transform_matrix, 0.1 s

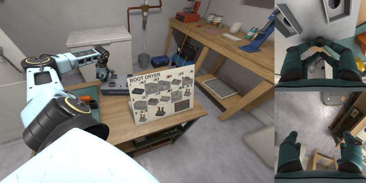R 382 -260 314, 0 0 -100, 0 100 0, 112, tips 19 -66 131, 19 66 131, -19 66 131, -19 -66 131. L 367 643 98, -10 24 -97, -93 -38 0, 21, tips 19 18 131, 19 -19 130, -19 -5 129, -19 5 129. Base. Head 42 48. Camera 111 54 603, 49 45 -74, 67 -74 0
right matrix: -1.000 0.001 -0.001 0.382 0.001 1.000 0.001 -0.260 0.001 0.001 -1.000 0.314; gripper: 0.112; thumb: 0.019 -0.066 0.131; index: 0.019 0.066 0.131; middle: -0.019 0.066 0.131; ring: -0.019 -0.066 0.131
left matrix: 0.364 -0.926 -0.099 0.367 -0.896 -0.377 0.236 0.643 -0.256 0.003 -0.967 0.098; gripper: 0.021; thumb: 0.019 0.018 0.131; index: 0.019 -0.019 0.130; middle: -0.019 -0.005 0.129; ring: -0.019 0.005 0.129
base: 0.000 0.000 0.000
head: 0.734 0.839

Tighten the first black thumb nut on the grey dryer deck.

right matrix: -1.000 0.001 -0.002 0.382 0.001 1.000 0.001 -0.260 0.002 0.001 -1.000 0.314
left matrix: 0.365 -0.926 -0.098 0.367 -0.895 -0.378 0.236 0.643 -0.256 0.002 -0.967 0.099; gripper: 0.025; thumb: 0.019 0.021 0.131; index: 0.019 -0.022 0.130; middle: -0.019 -0.009 0.129; ring: -0.019 0.008 0.129
